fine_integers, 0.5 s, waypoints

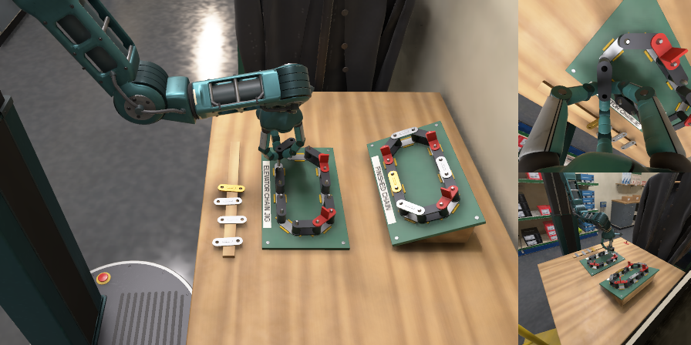R 485 85 56, 4 3 -100, 22 -98 -3, 13, tips 0 -15 151, 13 7 151, -13 7 151. Base. Camera 398 -681 752, 4 71 -70, 100 -5 1
48527,8467,5615,-30915,-3407,-612,1292,0,-1496,15088,1282,740,15138,-1257,725,15100,0,0,0

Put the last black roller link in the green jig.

48558,8467,5114,-30917,-3410,-766,0,0,-525,14610,159,-273,14343,-252,-277,14411,73,0,-1
